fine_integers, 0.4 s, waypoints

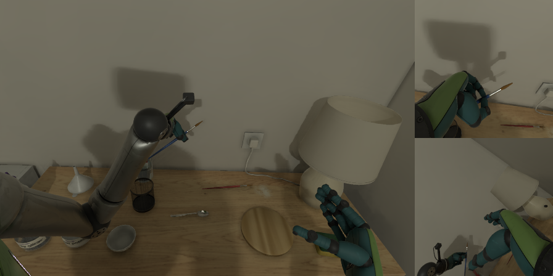R 499 -122 350, -2 98 17, 99 0 14, 96, tips 15 -12 123, 21 106 124, 4 106 125, -13 107 122, -28 104 102. L 533 291 292, 61 -10 -79, -30 -95 -10, 0, tips 18 -36 106, 19 -53 108, 7 -45 62, -10 -42 56, -22 -42 51. Camera 162 -132 662, 63 55 -55, 69 -72 8
49922,-12218,35014,-10010,-11828,-13836,9600,1493,-1193,12310,2112,10563,12425,394,10617,12531,-1256,10666,12163,-2815,10435,10223,53350,29110,29223,29255,-5005,10277,0,1763,-3560,10590,1884,-5307,10825,656,-4538,6232,-1003,-4233,5608,-2183,-4168,5081

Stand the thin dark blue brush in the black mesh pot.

49918,-12211,35018,-10012,-11827,-13836,9600,1493,-1193,12310,2112,10562,12425,393,10616,12531,-1256,10666,12164,-2815,10434,10224,50230,32438,27944,27323,-3029,13913,0,1864,-4103,10379,1992,-4634,10416,655,-4540,6225,-1015,-4254,5593,-2144,-4169,5070
